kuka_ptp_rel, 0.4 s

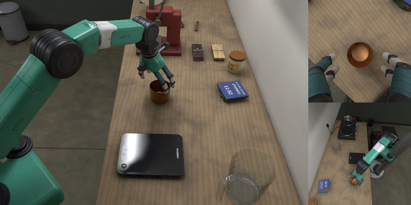R joints -92 49 58 0 58 90, 32 680 106, -1 26 -97, 100 4 0, 110, tips 18 -63 147, 18 63 147, -18 63 147, -18 -63 147. Torso joints 768. Camera 636 90 799, -52 50 -69, 69 73 0

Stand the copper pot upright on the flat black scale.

PTP_REL {A1 0.08, A2 3.30, A3 -0.10, A4 0.03, A5 -3.19, A6 -0.11}
GRIP(92.8)
SET_thumb({thumb_x 0.0, thumb_y 8.2, thumb_z 1.2})
SET_index({index_x 0.0, index_y -13.6, index_z 1.0})
SET_middle({middle_x 0.0, middle_y -13.6, middle_z 1.0})
SET_ring({ring_x 0.0, ring_y 13.6, ring_z 1.0})
